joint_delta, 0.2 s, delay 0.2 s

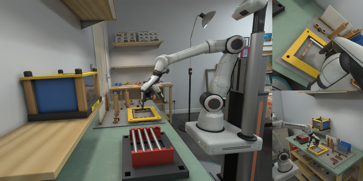R joints 16 -23 129 -7 59 -36, 431 -60 82, -20 0 -98, 98 0 -20, 96, tips 22 -14 176, 21 145 177, 9 61 105, -14 57 94, -30 55 84. Torso joints 356. Base. Camera 599 813 342, -7 -98 -18, -100 8 -5

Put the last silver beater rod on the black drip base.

R501500503502497500489t500511501i500492501m500500500r500500500l500500500
